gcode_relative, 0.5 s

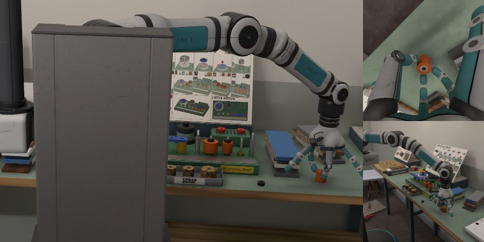R 342 -662 -1, 0 0 -100, 99 -14 0, 41, tips 0 -28 146, 113 -36 129, 17 23 147, -17 24 147, -112 -36 129. Base. Camera -1178 -19 646, 94 -12 -31, -11 -99 5

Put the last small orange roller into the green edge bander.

G91 G1 X0.1 Y0.4 Z-0.3 A-0.1 B-0.1 C0.6 S13.7
M100 (thumb) 0.0 14.8 -7.6
M100 (index) -6.2 1.9 5.1
M100 (middle) -7.9 -10.1 -7.3
M100 (ring) 7.4 -10.1 -6.8
M100 (little) 6.1 1.9 5.1
